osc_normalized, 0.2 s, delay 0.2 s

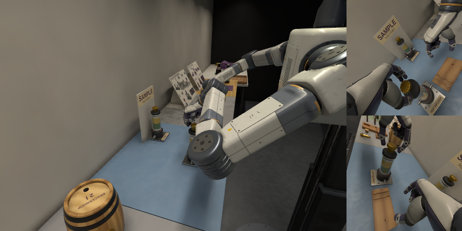R 470 -204 133, -13 12 -98, 64 77 1, 41, tips 15 8 125, 15 85 126, 6 43 74, -10 40 66, -21 39 60. L 456 -16 206, 1 0 -100, -94 34 -1, 46, tips 15 -16 124, 24 -78 125, 6 -77 125, -10 -40 66, -21 -39 59. Base. Camera 283 722 608, 32 -85 -42, -94 -34 -4

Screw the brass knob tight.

[0.000, 0.000, 0.000, 0.000, 0.000, 0.000, 0.15, 0.000, 0.000, 0.000, 0.000, 0.000, 0.000, 0.000, 0.000, 0.000, 0.000, 0.000, 0.000, 0.000, 0.000, 0.000, 0.000, 0.000, 0.000, 0.000, 0.000, 0.000, 0.63, 0.003, 0.014, -0.005, 0.002, -0.033, -0.001, 0.000, -0.027, -0.004, 0.000, 0.000, -0.007, 0.000, 0.000, 0.000, 0.000, 0.000, 0.000]
